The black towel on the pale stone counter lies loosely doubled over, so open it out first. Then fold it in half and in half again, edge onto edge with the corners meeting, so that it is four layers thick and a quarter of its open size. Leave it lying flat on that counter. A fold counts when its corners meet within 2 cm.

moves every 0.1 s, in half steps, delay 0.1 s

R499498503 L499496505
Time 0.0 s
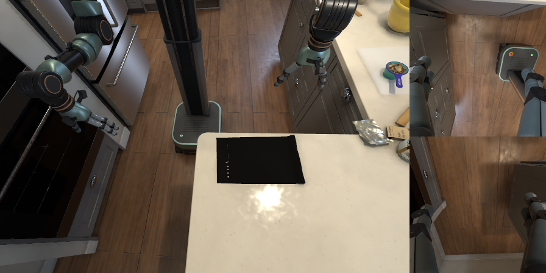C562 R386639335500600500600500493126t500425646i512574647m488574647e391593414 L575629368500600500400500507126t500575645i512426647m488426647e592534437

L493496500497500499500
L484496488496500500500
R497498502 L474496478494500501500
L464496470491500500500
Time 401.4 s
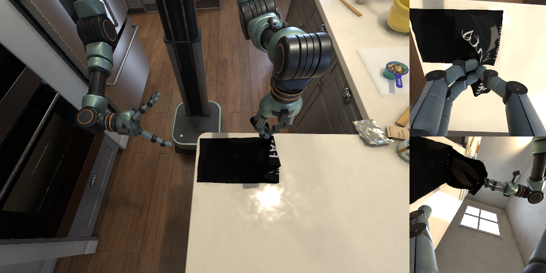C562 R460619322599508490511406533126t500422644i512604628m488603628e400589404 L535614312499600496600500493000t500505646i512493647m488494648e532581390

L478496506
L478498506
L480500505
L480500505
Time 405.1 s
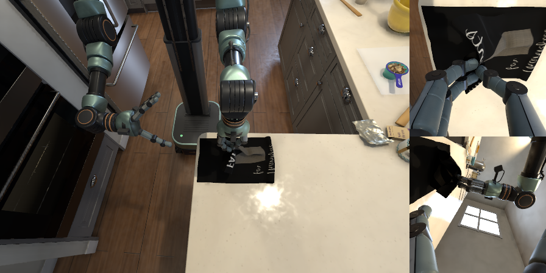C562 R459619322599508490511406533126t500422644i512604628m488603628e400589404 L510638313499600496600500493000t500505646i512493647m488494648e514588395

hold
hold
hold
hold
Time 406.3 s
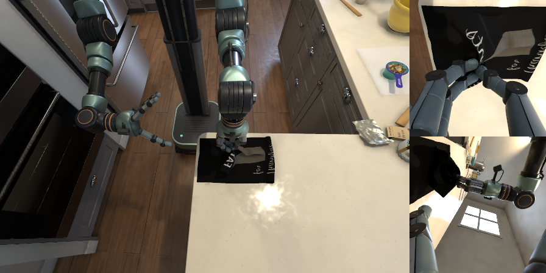C562 R460619322599508490511406533126t500422644i512604628m488603628e400589404 L510639313499600496600500493000t500505646i512493647m488494648e514588395

L505492501
L512486500
L521478500
L525476500
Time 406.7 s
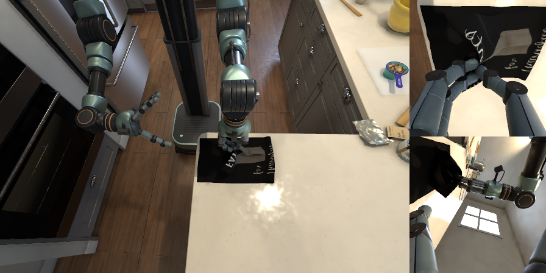C562 R459619322599508490511406533126t500422644i512604628m488603628e400589404 L512637313499600496600500493000t500505646i512493647m488494648e514588395

L527474499
L530472499
L530474499
L531474498
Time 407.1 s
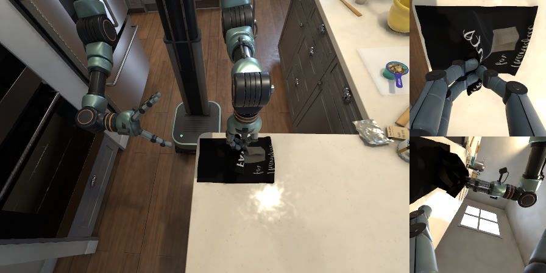C562 R460619322599508490511406533126t500422644i512604628m488603628e400589404 L518632312499600496600500493000t500505646i512493647m488494648e519587393

L531474498
L532474496
L532474496
L531476498
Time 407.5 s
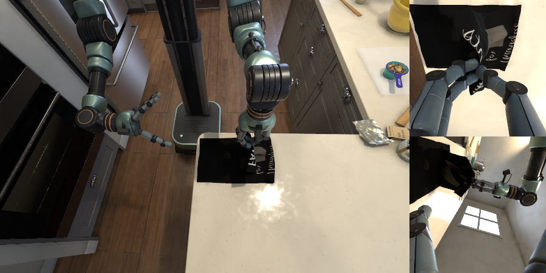C562 R460619322599508490511406533126t500422644i512604628m488603628e400589404 L525626310499600496600500493000t500505646i512493647m488494648e524584391

L533476497
L532476496
L534476495501498497500
L535476496
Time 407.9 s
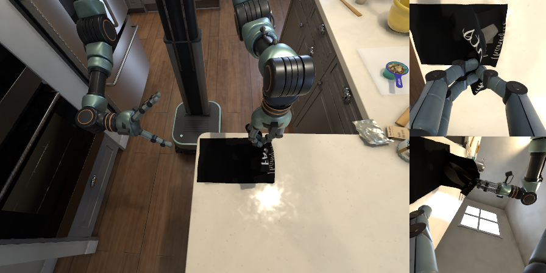C562 R460619322599508490511406533126t500422644i512604628m488603628e400589404 L533622309500600496600500493000t500505646i512493647m488494648e529581389

L532478496
L529480498
L521484497
L516488500
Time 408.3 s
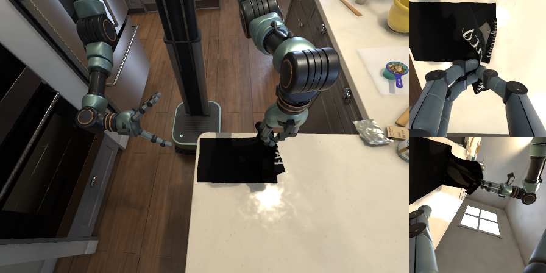C562 R460619322599508490511406533126t500422644i512604628m488603628e400589404 L540618307500600496600499493000t500505646i512493647m488494648e533578387

L508492502
hold
hold
hold
